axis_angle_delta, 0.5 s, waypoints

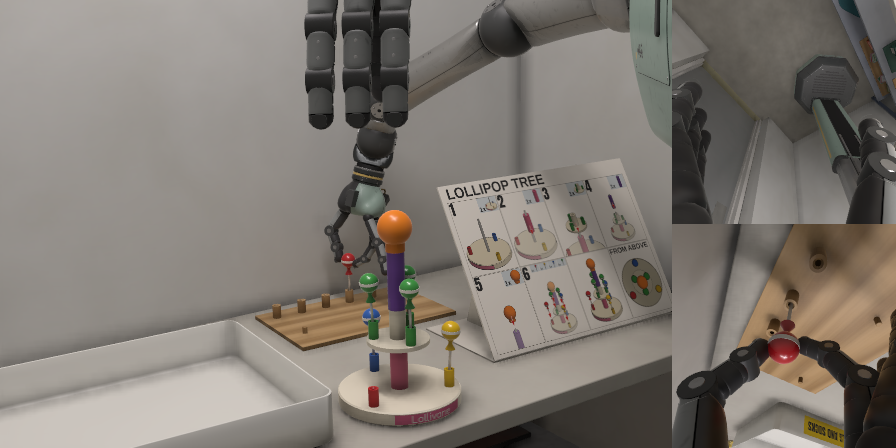R 567 -626 99, 25 15 -96, -92 34 -18, 20, tips 0 -20 144, 23 89 139, 0 18 146, -23 89 139. L 389 400 507, 0 0 -100, 0 -100 0, 126, tips 0 76 145, 23 -74 147, 0 -74 147, -23 -74 147. Base. Camera 315 1023 562, 16 -96 -23, -99 -15 -4

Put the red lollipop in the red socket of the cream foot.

right position: 0.0 0.0 1.7; rotation: 0.36 0.92 0.12 0.1; gripper: 0.5; thumb: 0.0 1.6 -0.6; index: 0.0 -0.7 0.4; middle: 0.0 -2.2 -1.0; ring: 0.0 -1.0 0.5
left position: 0.0 0.0 0.0; rotation: -0.76 -0.62 0.20 0.1
base: 0.0 0.0 0.1
